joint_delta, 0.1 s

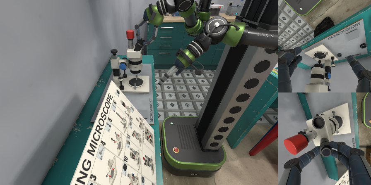R joints -55 -4 130 -54 -82 -128, 424 27 1082, 46 2 -89, -87 18 -45, 20, tips 0 -18 144, 12 19 146, -12 20 146. L joints -26 -48 141 -38 -61 -83, 293 167 962, 39 -31 -87, 63 77 0, 109, tips 0 64 145, 12 -63 147, -12 -63 147. Torso joints 714. Base. Camera 394 696 1279, 6 -78 -62, -100 -6 -2

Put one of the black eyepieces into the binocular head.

R507498491502511506485t500516494i500483493m500482493 L500500500500500500501t500500500i500500500m500500500 B500500500
